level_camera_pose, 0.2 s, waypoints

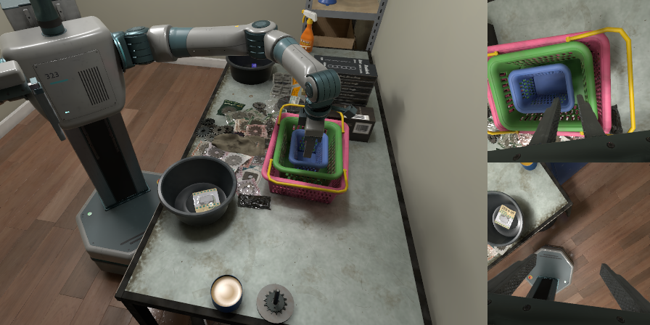R -461 426 467, 0 100 0, -83 0 -56, 128. L 204 647 695, 4 98 18, -19 19 -96, 33. Camera 834, 0 71 70, 100 0 0
R385607367500600500417500444128 L551662424504598518481519404033

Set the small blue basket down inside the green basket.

R385606367500600500417500444128 L545652427504598519481519404066
